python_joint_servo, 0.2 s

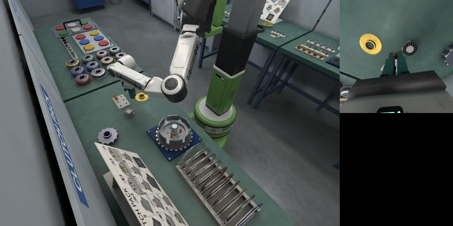R joints -46 67 104 115 -63 -88 -29, 660 -108 971, 0 0 -100, 69 73 0, 11. Torso joints 577. Base. Camera 942 669 1721, -39 -53 -75, -81 58 1
arm.servo_j([-0.797, 1.162, 1.811, 2.009, -1.101, -1.539, -0.513])
arm.gripper.move(0.011)
torso.move(0.577)
base.move(0.000, 0.000, 0.000)

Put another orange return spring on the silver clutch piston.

arm.servo_j([-0.962, 1.213, 1.841, 2.080, -1.129, -1.524, -0.457])
arm.gripper.move(0.000)
torso.move(0.576)
